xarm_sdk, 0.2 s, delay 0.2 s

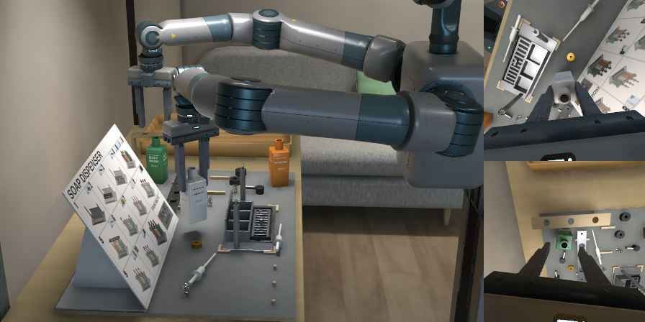R 787 -301 1028, 0 -1 -100, -98 20 0, 68. L 634 32 988, 0 0 -100, 79 61 0, 50. Base. Camera 406 1586 1661, 6 -93 -37, -100 -7 -1
right.set_servo_cartesian([787.2, -300.9, 1027.8, 179.8, -0.3, -101.8])
right.set_gripper_position(451)
left.set_servo_cartesian([634.3, 32.5, 988.3, 179.9, 0.2, 127.6])
left.set_gripper_position(331)
base.move(0.0, 0.0, 0.0)

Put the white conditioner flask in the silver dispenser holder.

right.set_servo_cartesian([786.8, -300.9, 1028.1, 179.9, -0.5, -101.7])
left.set_servo_cartesian([556.8, 7.3, 1039.2, 179.9, 0.0, 98.6])
left.set_gripper_position(264)
base.move(0.0, -0.1, 0.0)
